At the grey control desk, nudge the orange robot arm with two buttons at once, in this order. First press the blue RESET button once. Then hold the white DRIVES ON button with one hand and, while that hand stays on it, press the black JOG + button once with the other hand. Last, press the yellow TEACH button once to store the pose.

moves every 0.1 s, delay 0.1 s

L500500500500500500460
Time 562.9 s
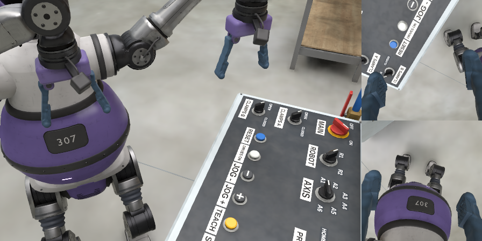C541 R448602371500600500407500463100e376576351 L535599407500600500407500463100e526563485

R505502500501500498500e499498501 L503506503500500500460
R514504500501501494500e497496501 L509516507500500500460
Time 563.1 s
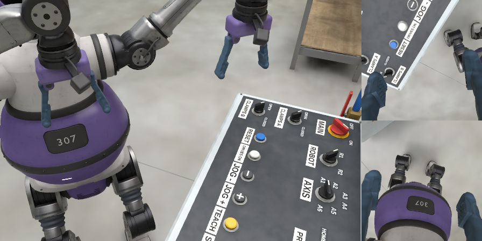C541 R448602371500600500407501463100e376576351 L535599407500600500407500463100e526563485

R524506499502502490500e499499500 L516527511
R533507499503502487500 L521535514500500500460
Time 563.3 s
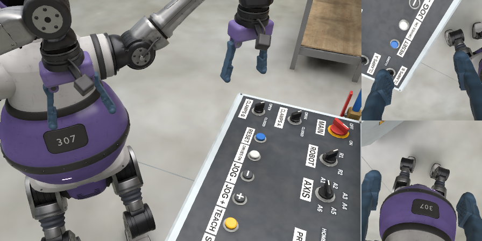C541 R452603371506600501407506464100e375575351 L537604409500600500407500463068e528565486

R537509499503502485500 L523540515500500500460
R538511500503503484500 L524541515500500500460
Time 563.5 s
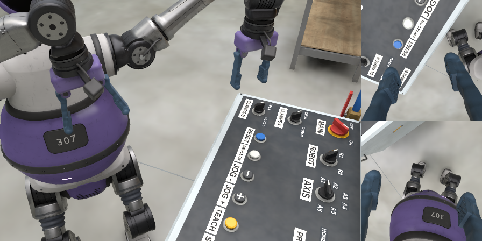C541 R460605370517599504408517466100e376576351 L542612413500600500407500463058e531571490

R538512501503503484500 L522541516500500500460
R538511500503502484500 L521542516501500499475
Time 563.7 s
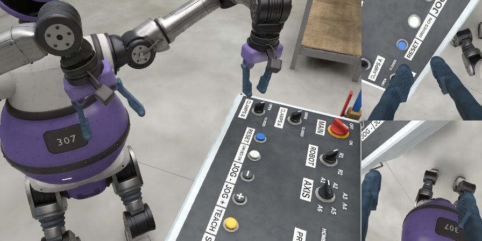C541 R470608371531595506410531469100e379581350 L549624417499600499407499463010e536585495

R538510500504502484500 L520544514501500499500e506531512
R538510501504503484500 L519546512e501519511
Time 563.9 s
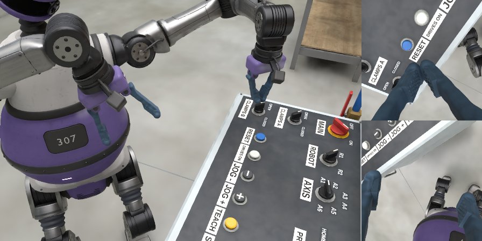C541 R479611370542590508414542471100e381585349 L553634420500600500407500463000e538592498

R537510501503503484500 L516547510e498507509
R537511501503503484500 L513548509
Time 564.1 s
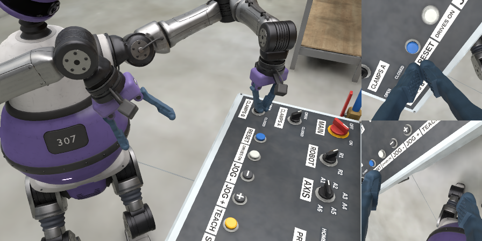C541 R485612371550586509418550474100e382587349 L556642422500600500407500463000e538594499

R537512500503502484500 L510544507
R536513499503502484500 L507538504
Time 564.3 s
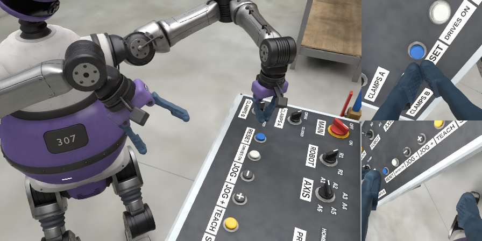C541 R496616371562578510426563477100e386593348 L559655424500600500407500463000e537594501

R535514499503503484500 L503529503
R535515500504503484500 L501521502
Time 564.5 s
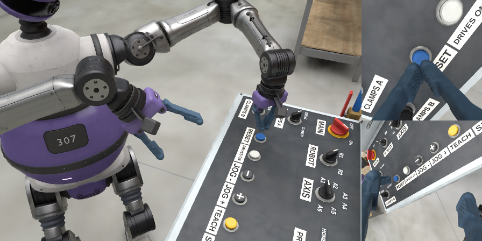C541 R502618370569572511431569479100e387595348 L560661425500600500407500463000e538595501

R535514500504503484500 L500518501
R535515499503503484500 L500519500
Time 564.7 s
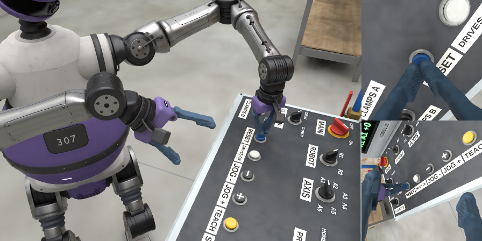C541 R509621370577563511439578483100e389600348 L560665425500600500407500463000e538595500

R534517500503502484500 L500516500
R532519500503502484500 L500510500
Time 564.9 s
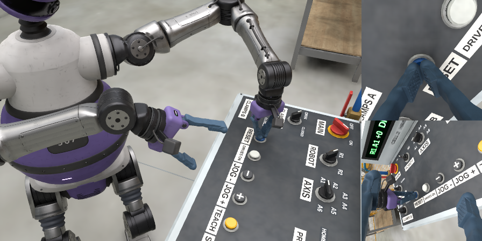C541 R517624370584553511449585486100e392606349 L560668425500600500407500463000e538596500

R531521499504503485500 L499502499
R530523499504503485500 L498489497
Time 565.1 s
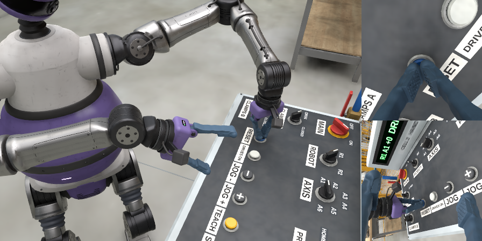C541 R526630370591540511461592490100e397615352 L560668425501600500407501463000e538596500

R528525499503503484500 L495482488
R524527499503503484500 L489483475
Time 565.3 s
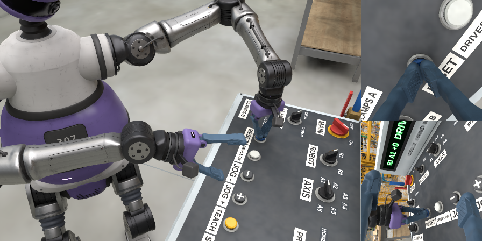C541 R531634370594531510469595492100e398619353 L560665424500600500407500463000e538596500

R518527500503503484500 L485492467
R512525500503503485500 L485501464
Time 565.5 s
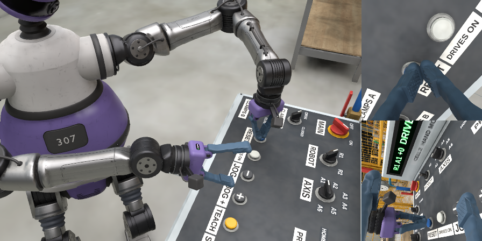C541 R536641370598516508484599496100e402633359 L556662415500600500407500463000e543608494

R506521500503502488500 L488506471
R502515500502501492500 L492510483
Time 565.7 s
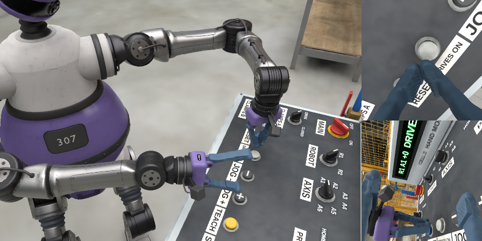C541 R537645370599509507491600498100e402638361 L553663409500600500407500463000e545617490

R500509501501501496500 L496512492
R500504500 L499513498
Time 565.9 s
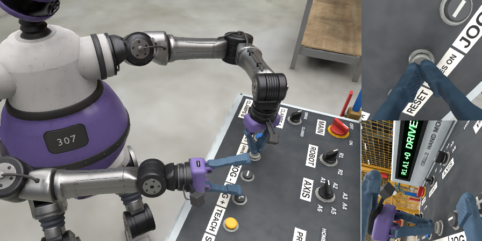C541 R538648370600504507496600499100e403644364 L552666407500600500407500463000e545625485

L500512500
L500509501
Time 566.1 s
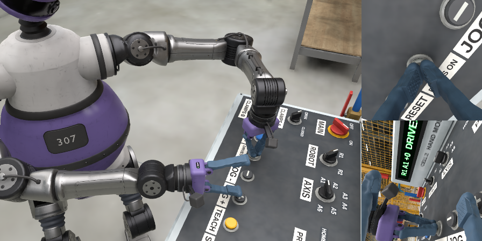C541 R538648370600503506497600499100e403646365 L552668406500600500407500463000e545626485

L500508500
hold
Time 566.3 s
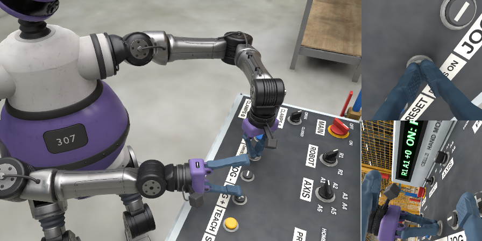C541 R537648370600503506497600499100e403646365 L552668406501600500407501463000e545626485

hold
hold
hold
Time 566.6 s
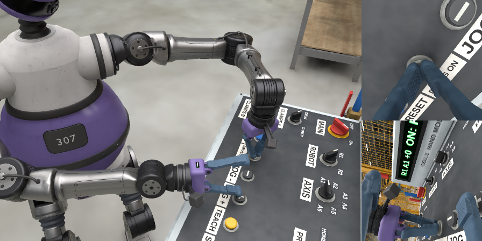C541 R537648370600503506497600499100e403646365 L552668406501600500407501463000e545626485

hold
R502501499
R503501498
hold
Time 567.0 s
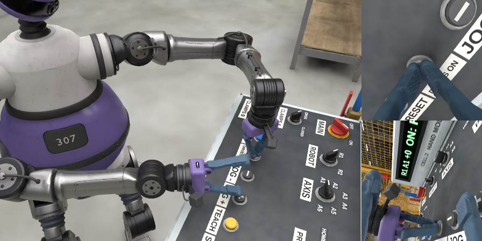C541 R538648370600503506497600499100e403645365 L552668406501600500407501463000e545626485

hold
R501502501
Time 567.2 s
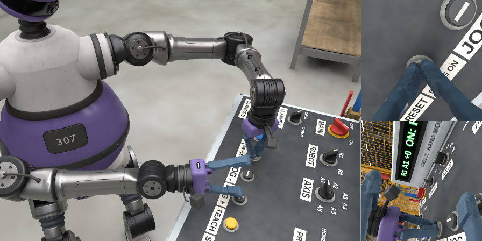C541 R538648370600503506497600499100e403645365 L552668406501600500407501463000e545626485

R500510500
R500518500
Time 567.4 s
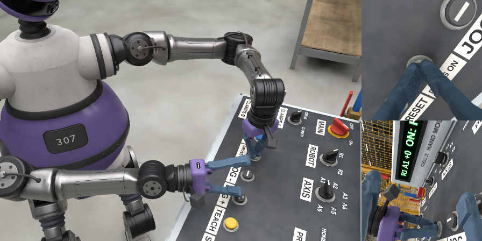C541 R538649370600503506497600499100e403645366 L552668406501600500407501463000e545626485

R500517499
R501510500
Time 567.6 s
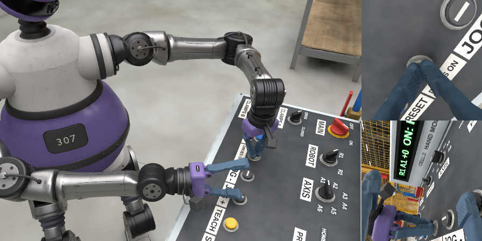C541 R538653370600503506497600499099e403646366 L552668406501600500407501463000e545626485

R501496498
R500483494
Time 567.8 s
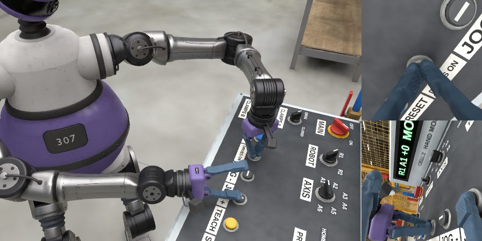C541 R537653370600503506497600499099e403646366 L552668406501600500407501463000e545626485

R493481481
R487488470 L500506500
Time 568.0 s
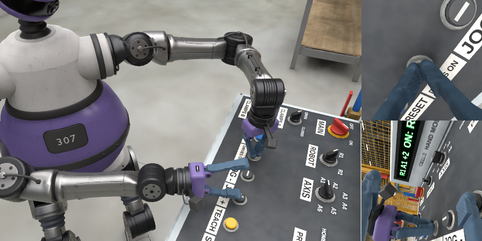C541 R537648368600503506497600499100e401643362 L552668406501600500407500463000e545626485

R485498465 L500497500
R486504467 L499486501
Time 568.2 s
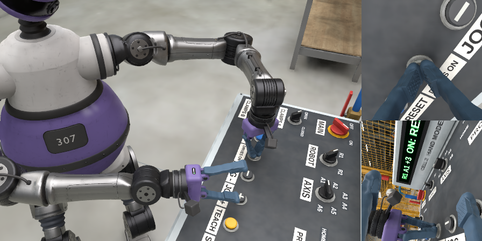C541 R533646360600503506497600499100e398637357 L552668406501600500407501463000e545626485

R489507476 L494473504
R494510488 L489465507500500500540
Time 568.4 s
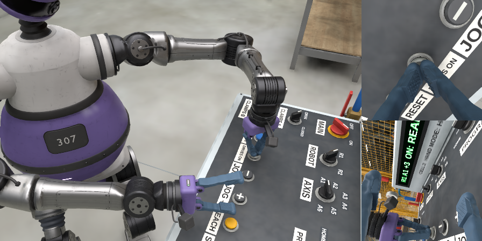C541 R531648353600504506496600499100e396633354 L552664407500600500407500463000e545625485

R498513496 L488464509500500500540
R500515499 L489467509500500501540
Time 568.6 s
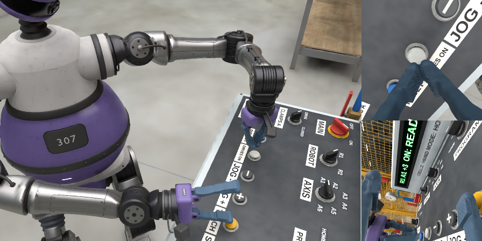C541 R530649352600503506497600499100e396633354 L549658408500600500407500463000e546624485

R501513500 L490471507500500501540e501493498
L492475505500500500540e501495498
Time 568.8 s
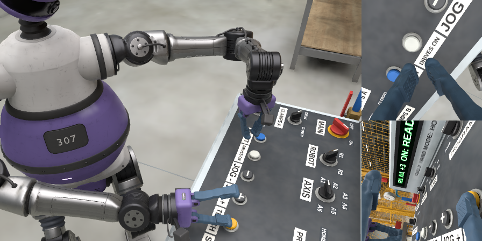C541 R530652352600503506497600499100e396634354 L547650410500600500407500463024e546622485

R501494500 L495481504501500500540e502494497
R501478501 L497487503501500501540
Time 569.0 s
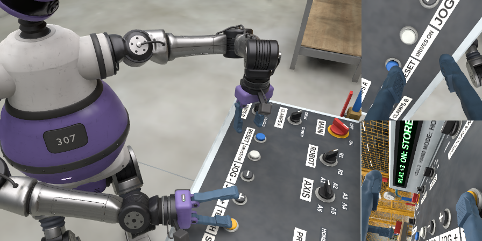C541 R530652352600503506497600499099e396634354 L545643411501600499407500463070e546620485

R494463504 L498491502500500501518
R486454507 L498495501e501496499
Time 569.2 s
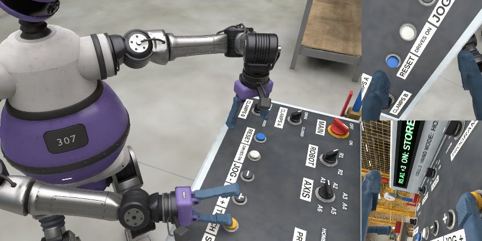C541 R530649352600504506496600499100e396633354 L544641412500600500407500463097e546620484

R483456506
R485462505
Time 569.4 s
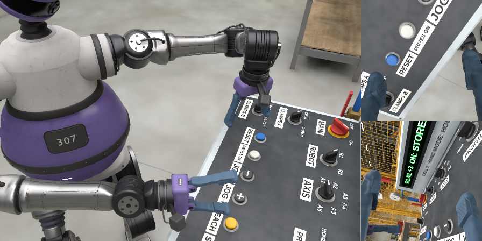C541 R527638353600504506496600499100e392632350 L544640412500600500407500463100e546619484

R490472504
R494481503
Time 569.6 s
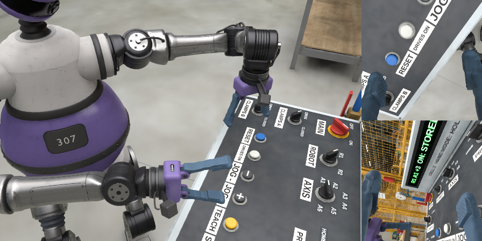C541 R523630354600504506496600499100e388632348 L544640412500600500407500463100e546619484

R497491501
R499497500
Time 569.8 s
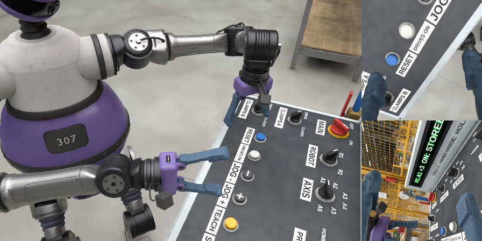C541 R522625355600504506496600499100e387631347 L544640412500600500407499463100e546619484

hold
hold
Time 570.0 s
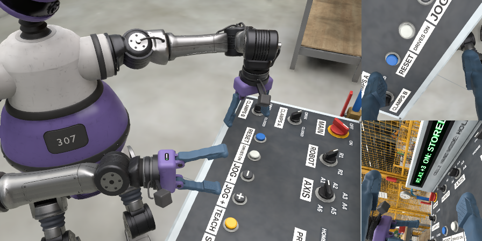C541 R521624355600504506496600499100e387631347 L544640412500600500407500463100e546619484

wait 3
R499500501
hold
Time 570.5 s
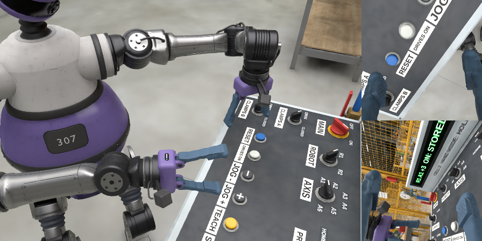C541 R521624355600504506496600499100e387631347 L544640412500600500407500463100e546619484

hold
hold
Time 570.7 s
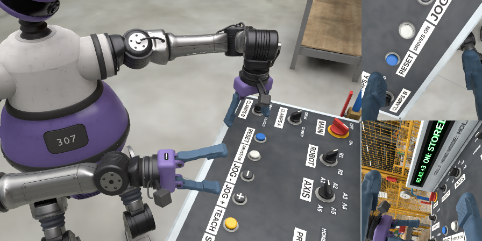C541 R521624355600504506496600499100e387631347 L544640412500600500407500463100e546619484

hold
hold
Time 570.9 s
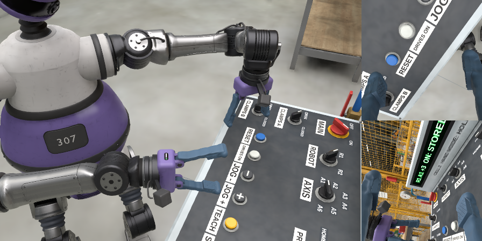C541 R521624355600504506496600499100e387631347 L544640412500600500407500463100e546619484

hold
hold
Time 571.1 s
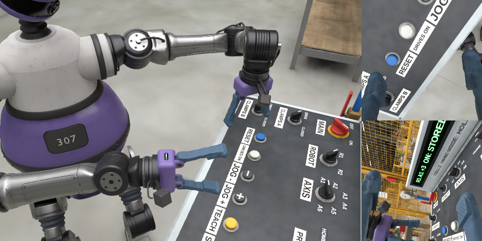C541 R521624355600504506496600499100e387631347 L544640412500600500407500463100e546619484

hold
hold
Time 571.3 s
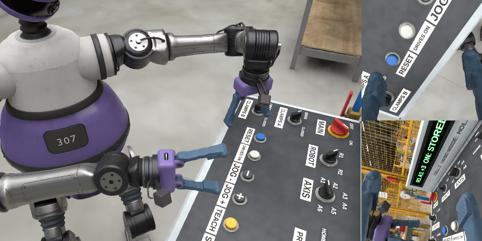C541 R521624355600504506496600499100e387631347 L544640412500600500407500463100e546619484

hold
hold
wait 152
done
